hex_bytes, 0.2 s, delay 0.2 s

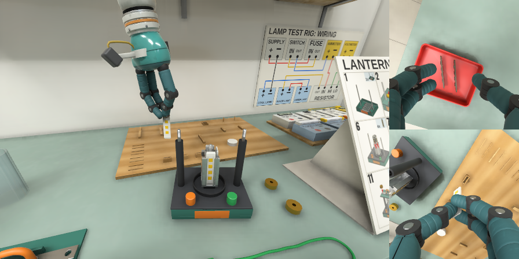R -68 101 331, 16 99 3, -75 10 65, 0, tips 0 -4 145, 12 4 145, -12 7 147. L -525 149 65, -12 95 28, 83 -6 55, 46, tips 0 32 146, 12 -31 147, -12 -31 147. Base. Head -16 24. Camera 1078, 0 41 91, 100 0 0

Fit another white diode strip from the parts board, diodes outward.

7A36BD73F87684CC02FFF800800800800800800800800800708ABB8606CB64C65299F800800800800800800800800800800800800800800
